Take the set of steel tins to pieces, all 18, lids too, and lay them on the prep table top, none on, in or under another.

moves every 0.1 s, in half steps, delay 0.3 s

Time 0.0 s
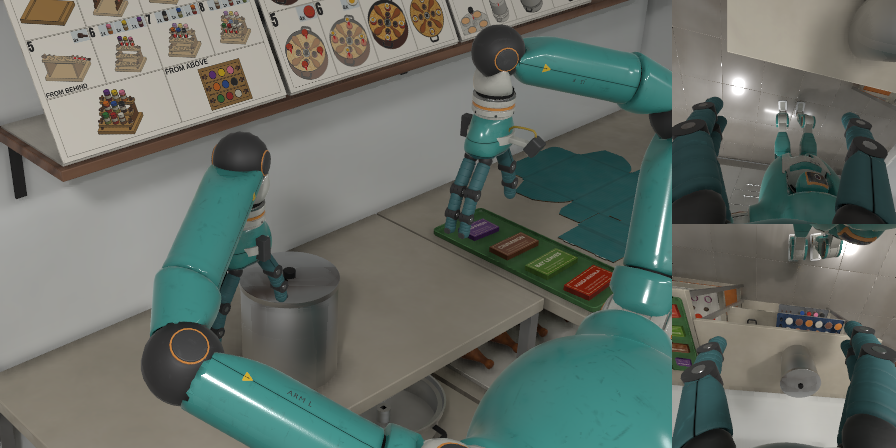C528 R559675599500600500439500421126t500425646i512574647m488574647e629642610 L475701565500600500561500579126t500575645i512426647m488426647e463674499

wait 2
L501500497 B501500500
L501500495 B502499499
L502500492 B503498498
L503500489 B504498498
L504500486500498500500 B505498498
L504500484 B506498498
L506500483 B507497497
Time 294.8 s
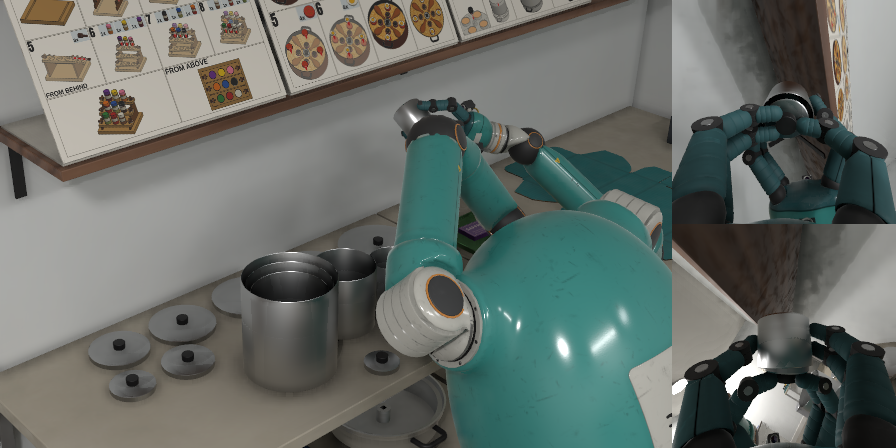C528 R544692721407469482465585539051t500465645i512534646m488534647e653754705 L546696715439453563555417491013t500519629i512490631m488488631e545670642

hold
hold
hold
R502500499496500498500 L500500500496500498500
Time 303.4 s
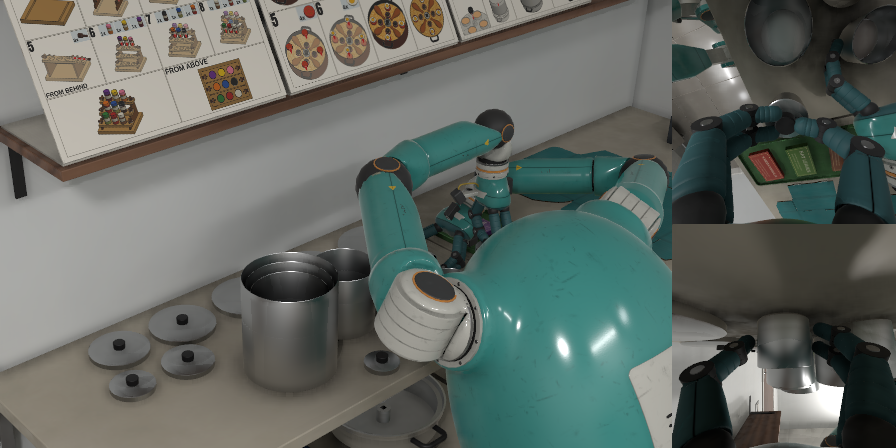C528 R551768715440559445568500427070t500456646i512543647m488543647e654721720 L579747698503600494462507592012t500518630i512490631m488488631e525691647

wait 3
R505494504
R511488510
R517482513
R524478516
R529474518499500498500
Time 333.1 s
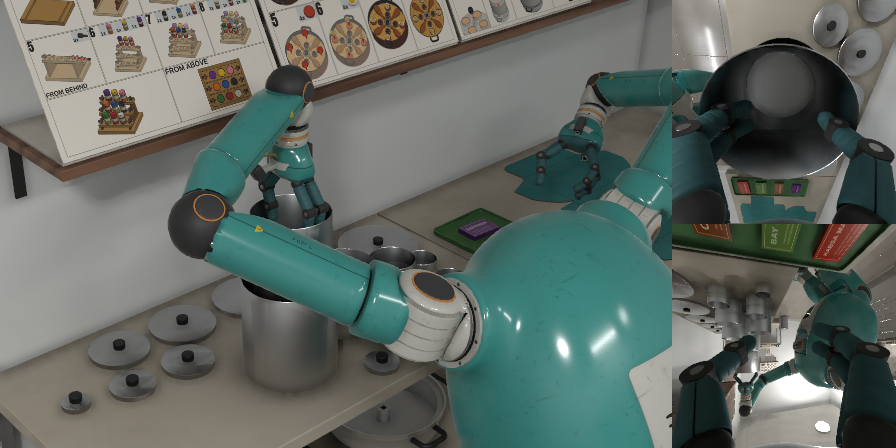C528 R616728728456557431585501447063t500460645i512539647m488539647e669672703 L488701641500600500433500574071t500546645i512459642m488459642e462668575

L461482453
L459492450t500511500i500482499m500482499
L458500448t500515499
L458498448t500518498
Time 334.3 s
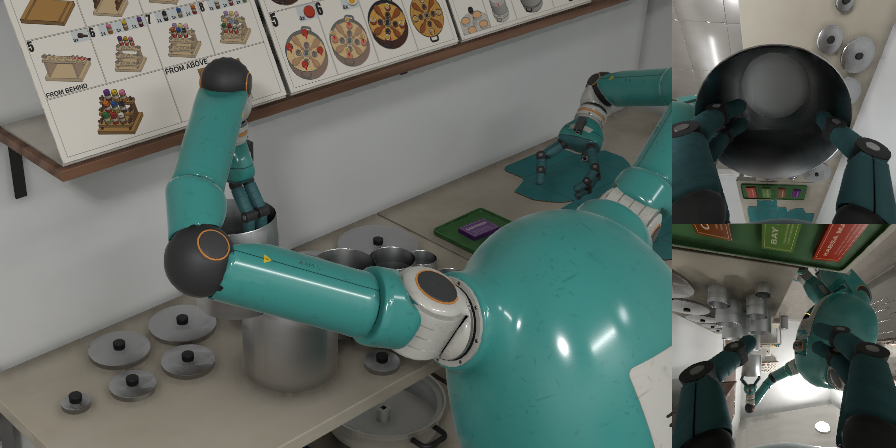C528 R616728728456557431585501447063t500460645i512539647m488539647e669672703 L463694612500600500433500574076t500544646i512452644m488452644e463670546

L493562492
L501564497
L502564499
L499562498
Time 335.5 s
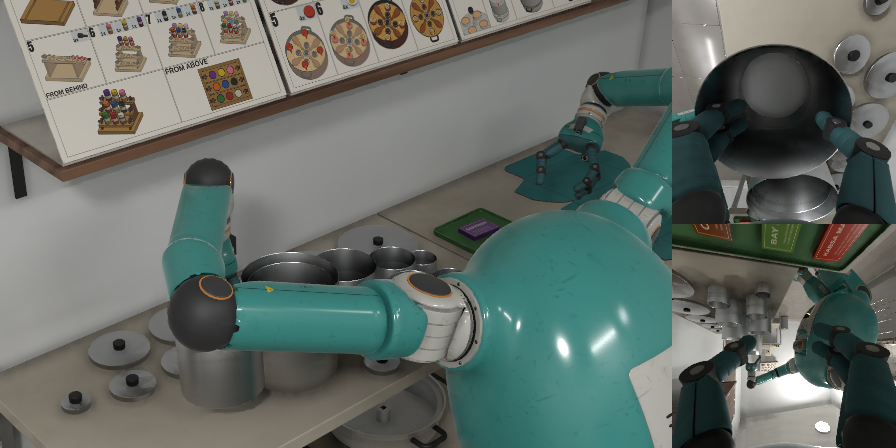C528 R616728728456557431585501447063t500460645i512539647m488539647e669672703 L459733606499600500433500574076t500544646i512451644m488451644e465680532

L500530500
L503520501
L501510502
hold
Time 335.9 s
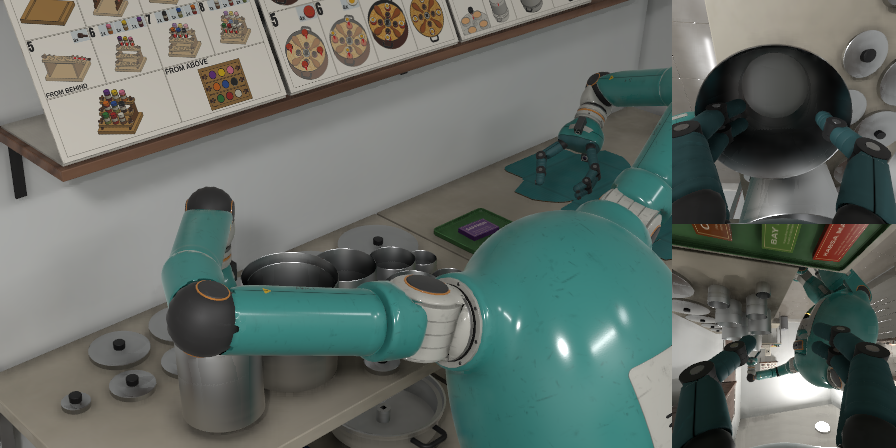C528 R616728728456557431585501447063t500460645i512539647m488539647e669672703 L459742606499600500433500574076t500544646i512451644m488451644e465681532

hold
L501500497501500502500
L504502495504500502500
L506502494505500504500
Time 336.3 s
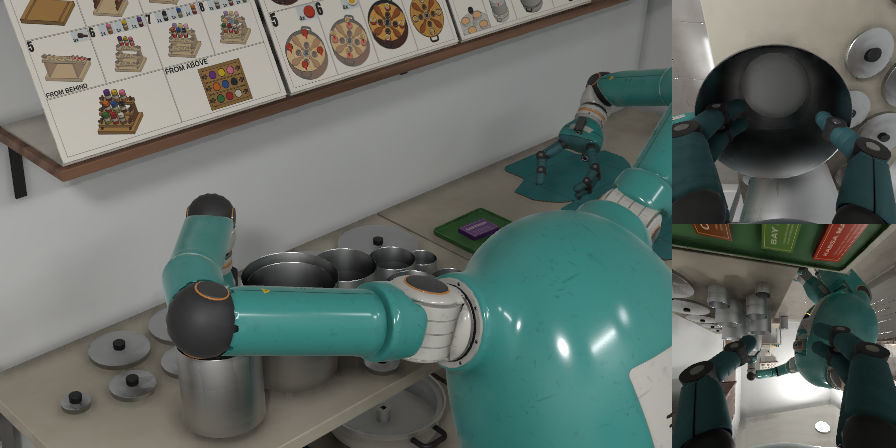C528 R616728728456557431585501447063t500460645i512539647m488539647e669672703 L459744607499600500433500574076t500544646i512451644m488451644e465682532

L507504496505500504500
L507502496505500504500
L504502495502500503500
L501502497501500502500
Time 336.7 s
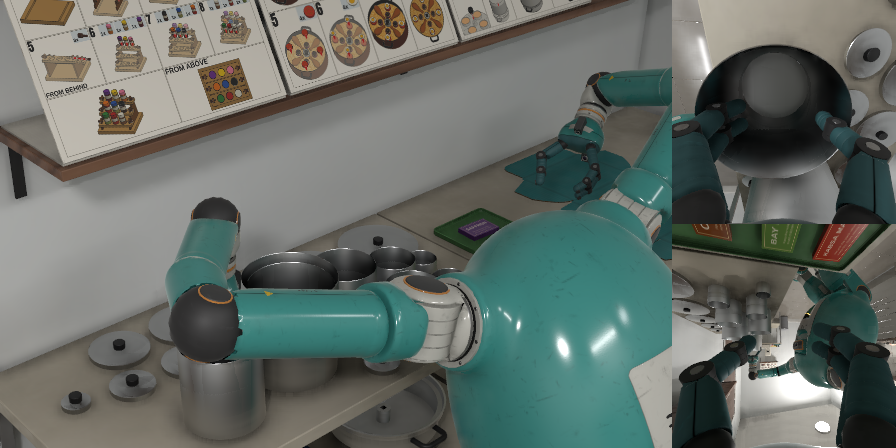C528 R616728728456557431585501447063t500460645i512539647m488539647e669672703 L460744606496600503433495574076t500544646i512451644m488451644e467681529

L502500499
L500500500
hold
Lt500498500i500501503m500501503
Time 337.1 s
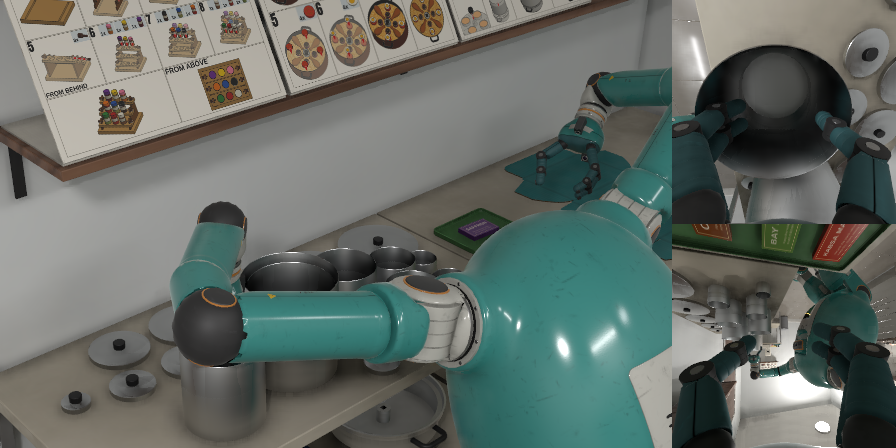C528 R616728728456557431585501447063t500460645i512539647m488539647e669672703 L461745605494600505433492574076t500544646i512451644m488451644e468681528

Li500501502m500501502
hold
hold
L500502500
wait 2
Lt500499500
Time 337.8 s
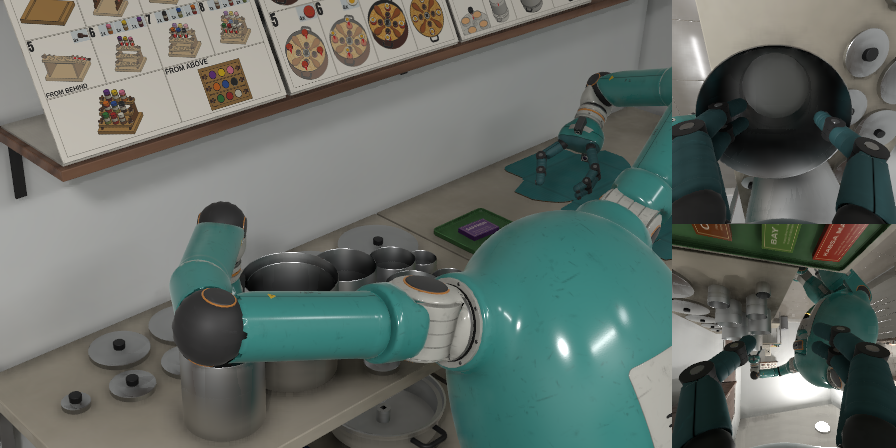C528 R616728728456557431585501447063t500460645i512539647m488539647e669672703 L461745605494600505433493574073t500543646i512452646m488452646e467681528

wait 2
L500488500
L501474497499500498500
L501460497498500497500
L502448499495500496500
L502440499495500496500
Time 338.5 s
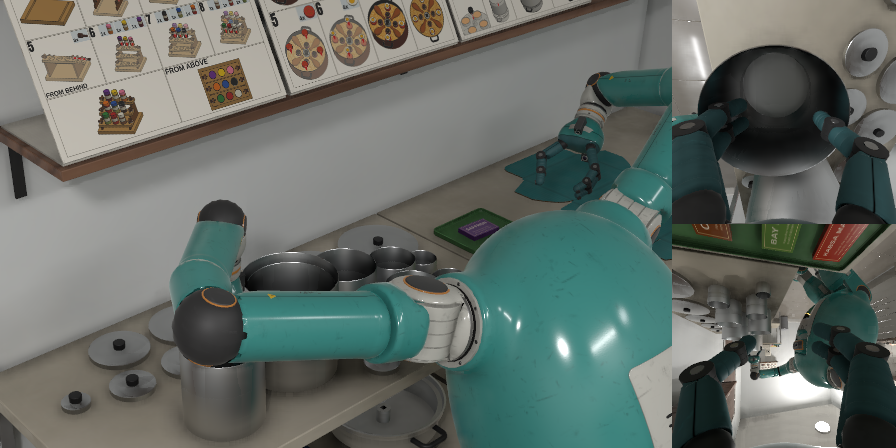C528 R616728728456557431585501447063t500460645i512539647m488539647e669672703 L461742605495600504433493574073t500542646i512452646m488452646e468681528

L502434499495500496500
L508436509495498496500
L519444524497498495500e486482536
L530462538498500497500
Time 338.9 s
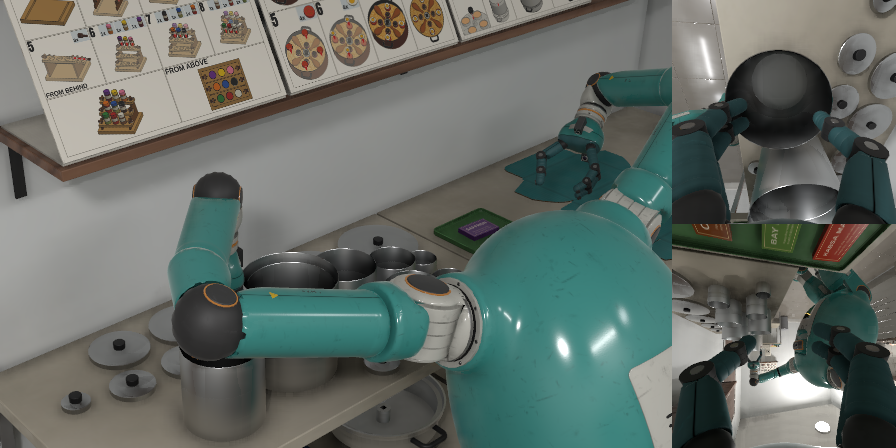C528 R616728728456557431585501447063t500460645i512539647m488539647e669672703 L461730604498600501433498574073t500542646i512452646m488452646e467680529

L537482550
L540496556
L541500557
L540500556e489486560
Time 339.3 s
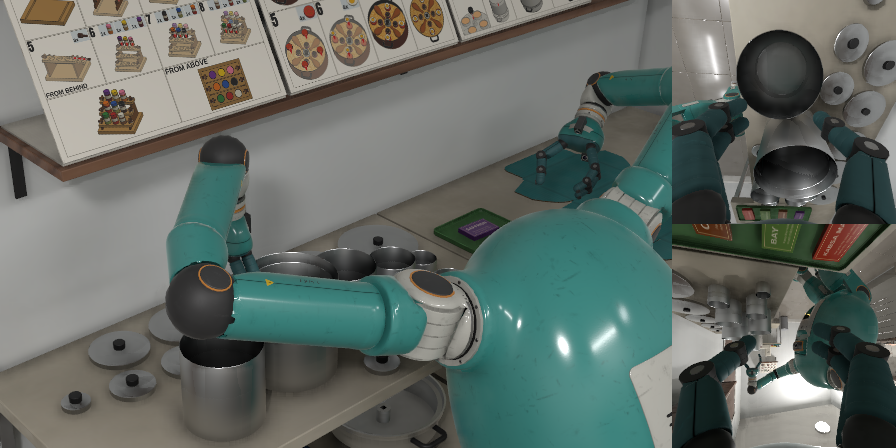C528 R616728728456557431585501447063t500460645i512539647m488539647e669672703 L467721612500600500432500574073t500542646i512452646m488452646e463677539

L541500557
L541500557
L542500556
L540504556
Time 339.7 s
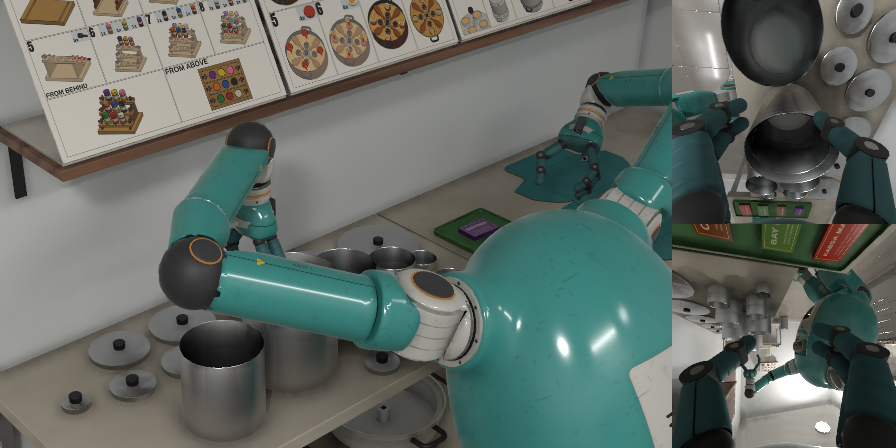C528 R616728728456557431585501447063t500460645i512539647m488539647e669672703 L476721624500600500432500574073t500542646i512452646m488452646e460674553

L539508554
L532528542
L522548529e499508533
L510560517
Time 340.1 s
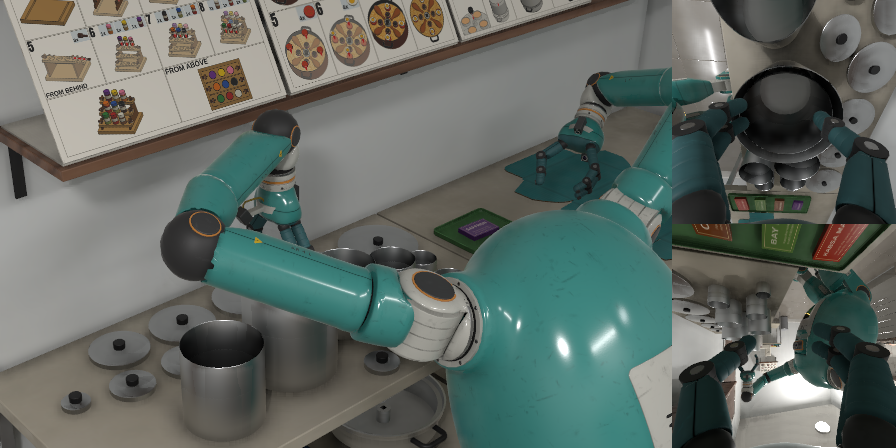C528 R616728728456557431585501447063t500460645i512539647m488539647e669672703 L485722637500600499432500574073t500542646i512452646m488452646e459673567

L503560505
L500554500
L500546500
L500536500
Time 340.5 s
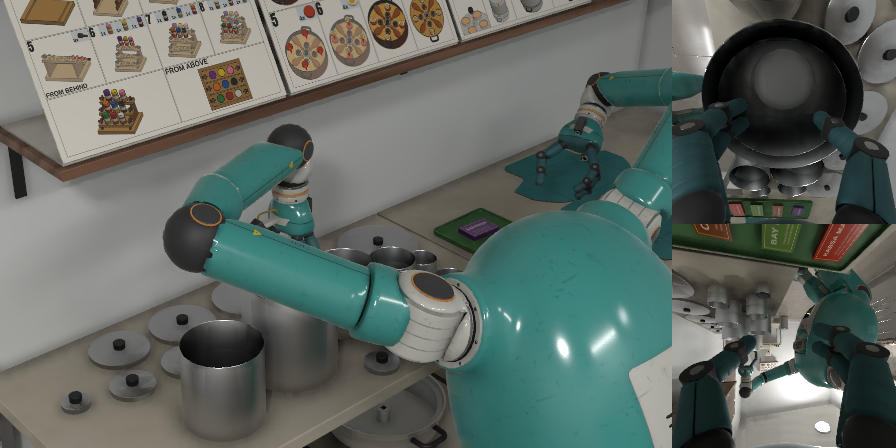C528 R616728728456557431585501447063t500460645i512539647m488539647e669672703 L488733641500600499432500574073t500542646i512452646m488452646e458676572

L500524500
L500512500
hold
L500500500
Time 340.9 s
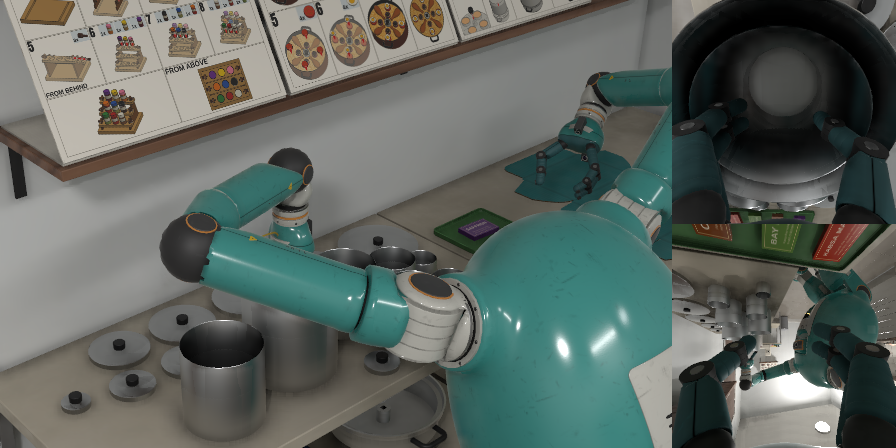C528 R616728728456557431585501447063t500460645i512539647m488539647e669672703 L488741641500600500432500574073t500542646i512452646m488452646e457679573

hold
Lt500511500i500491500m500491500
Lt500507501i500494501m500494501
Li500494501m500494501
Lt500504502i500496501m500496501
Lt500504502i500495501m500495501
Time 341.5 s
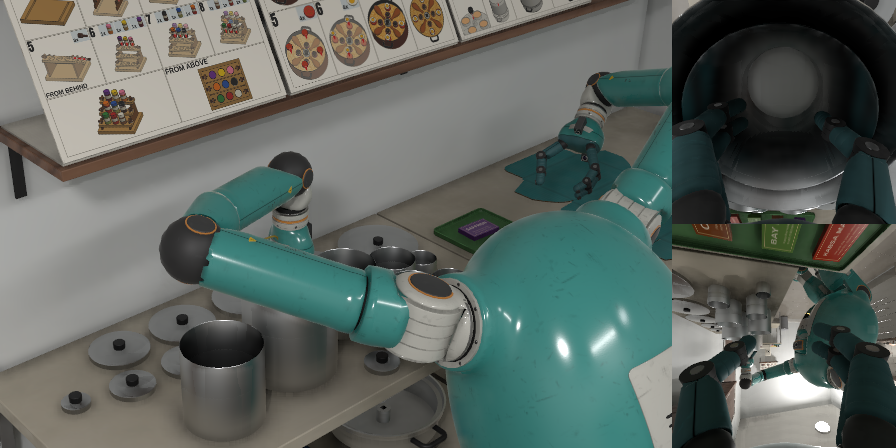C528 R616728728456557431585501447063t500460645i512539647m488539647e669672703 L488742641500600500432500574084t500548646i512447646m488447646e457680573

Lt500505501i500495501m500495501
Lt500507500i500495500m500495500
Lt500507500i500494500m500494500
Lt500507500i500494500m500494500
Lt500506500i500494500m500494500
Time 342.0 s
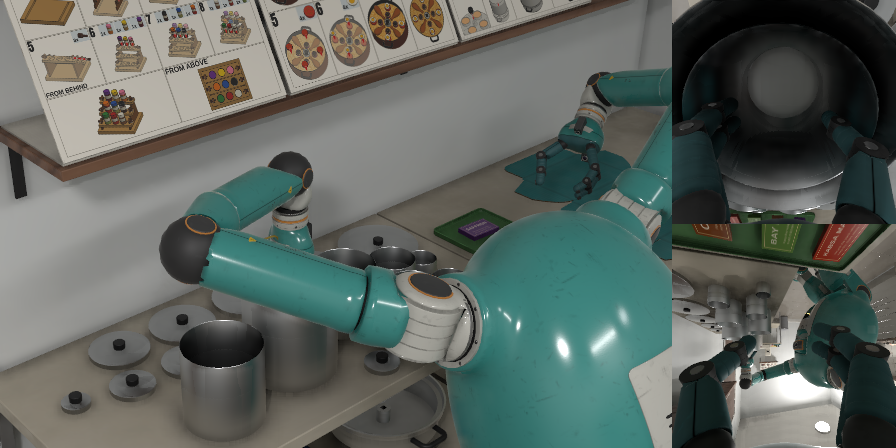C528 R616728728456557431585501447063t500460645i512539647m488539647e669672703 L488742641500600500432500574096t500553648i512440648m488440648e457680573

Lt500506499i500494499m500493499
Lt500507499i500492499m500490498
Lt500509498i500490497m500487496
Lt500511497i500488496m500484494
Lt500515496i500483494m500482493
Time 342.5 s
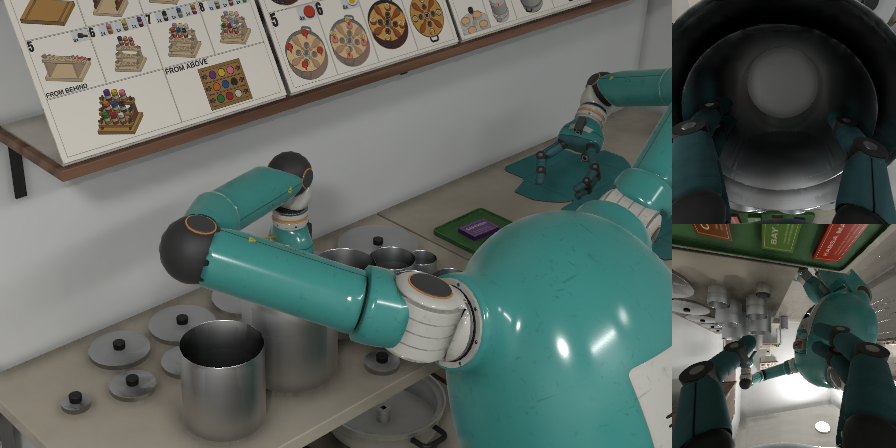C528 R616728728456557431585501447063t500460645i512539647m488539647e669672703 L487742641500600500432500574107t500558649i512434649m488435649e457680573

Lt500518494i500482492
hold
Lt500512497i500492497m500491497
Lt500515495i500486495m500485494
Lt500518494i500484494m500482493
L500498500t500521492i500482492
L500494500t500523491
L500490500
L500486500
L500482500
L500478500
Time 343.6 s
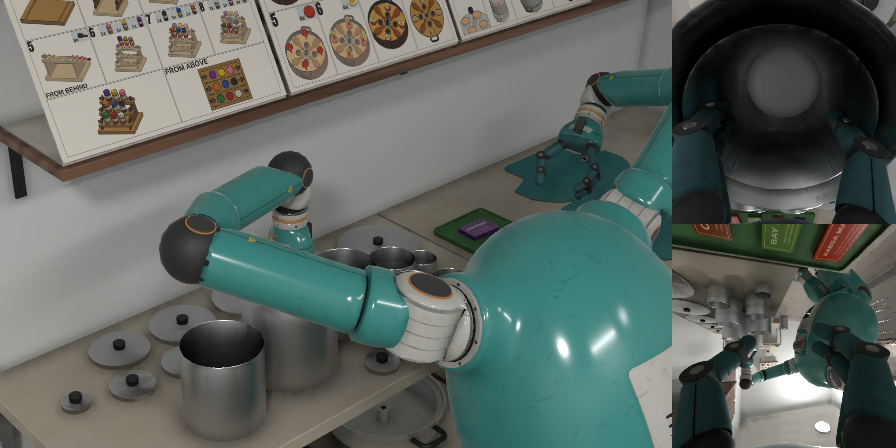C528 R616728728456557431585501447063t500460645i512539647m488539647e669672703 L488741641500600500432500574106t500559648i512435649m488436649e457679572

L500472500
L500470500
L500470500
L500470500
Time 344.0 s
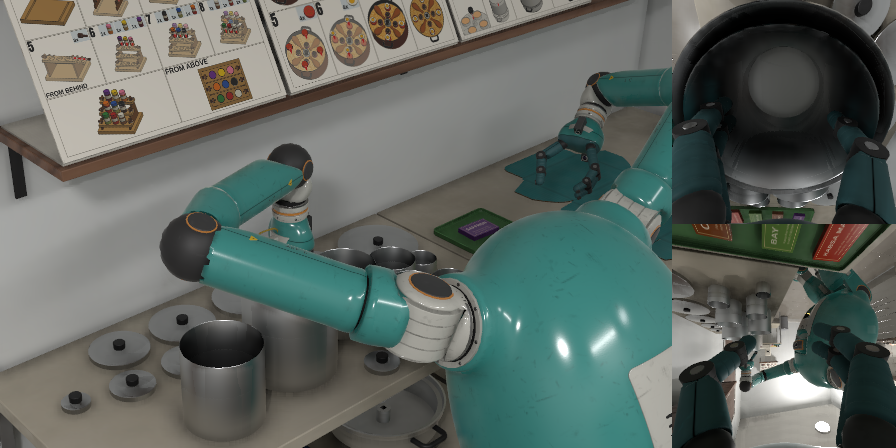C528 R616728728456557431585501447063t500460645i512539647m488539647e669672703 L488737641500600500432500574106t500559648i512435649m488436649e458678572

L500472500e504484500
L500476500
L500482500
L500488500
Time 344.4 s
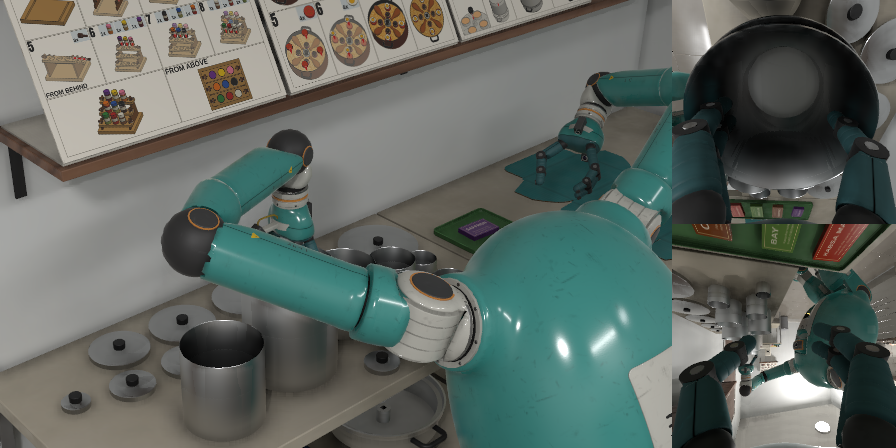C528 R616728728456557431585501447063t500460645i512539647m488539647e669672703 L487731641500600500432500574106t500559648i512435649m488436649e458675572

hold
hold
L500498500
hold
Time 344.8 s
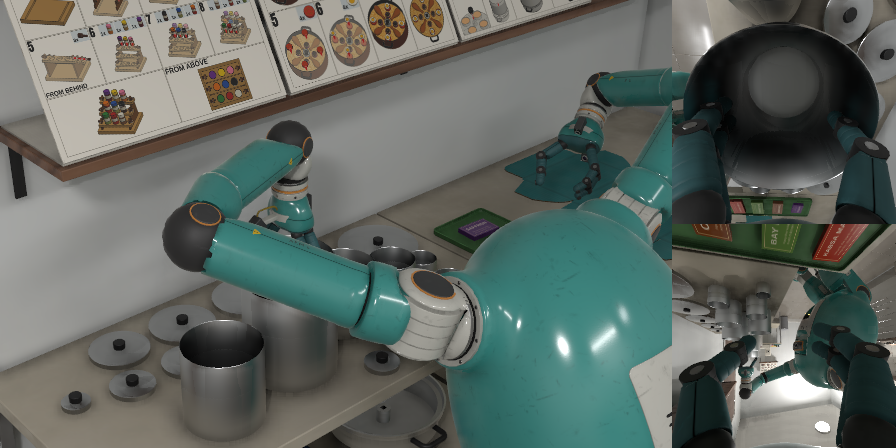C528 R616728728456557431585501447063t500460645i512539647m488539647e669672703 L487728641500600500432500574106t500559648i512435649m488436649e459674572

hold
L500486500
L500472500
L500458500
L500448500
L502438499
L500432500
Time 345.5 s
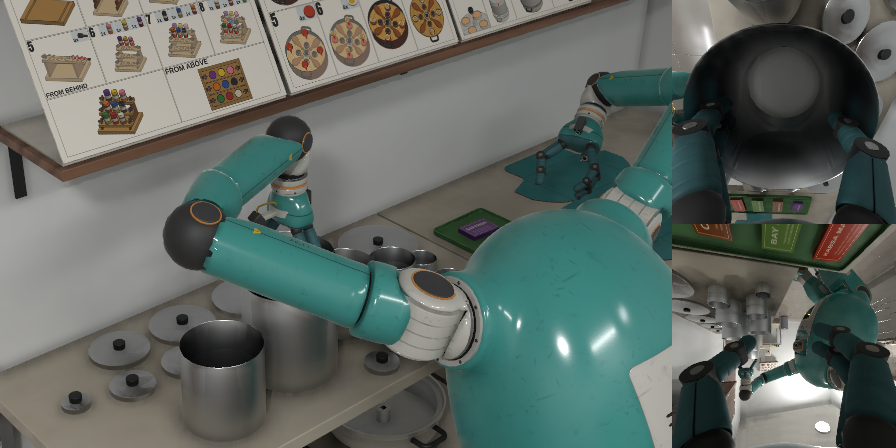C528 R616728728456557431585501447063t500460645i512539647m488539647e669672703 L487725641500600500432500574106t500559648i512435649m488436649e459673572

L501430502e513470506
L501430502
L500432500
L501432497
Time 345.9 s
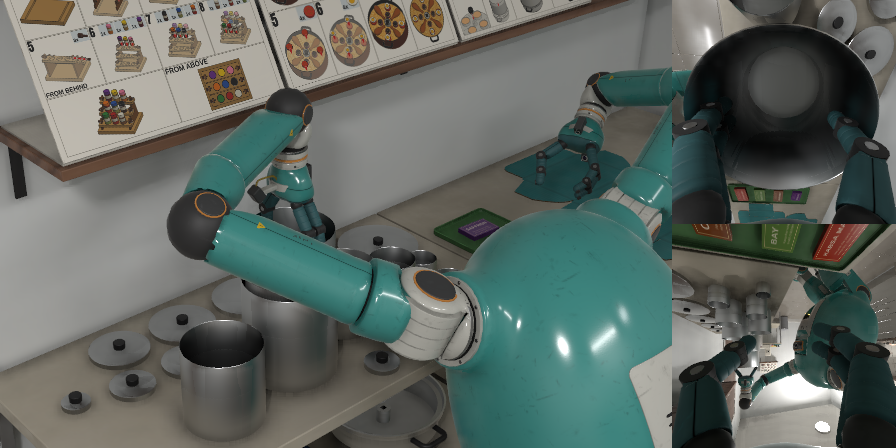C528 R616728728456557431585501447063t500460645i512539647m488539647e669672703 L487711641500600500432500574107t500559648i512435649m488436649e461668573

L494434494
L486442488
L470462473
L456484461
